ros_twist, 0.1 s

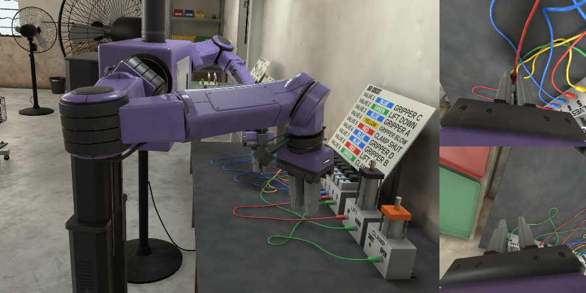R 427 -360 213, 14 14 -98, -70 72 0, 23. L 358 204 72, 8 -27 -96, 95 30 0, 11. Base. Camera 305 -1079 541, -6 95 -30, 100 8 5

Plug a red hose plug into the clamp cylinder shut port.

right_twist: {linear: {x: 0.000, y: 0.000, z: 0.000}, angular: {x: 0.00, y: 0.00, z: 0.00}}
right_gripper: {position: 0.023}
left_twist: {linear: {x: 0.011, y: -0.023, z: -0.001}, angular: {x: 0.01, y: 0.00, z: 0.05}}
left_gripper: {position: 0.000}
cmd_vel: {linear: {x: 0.000, y: 0.000}, angular: {z: 0.00}}
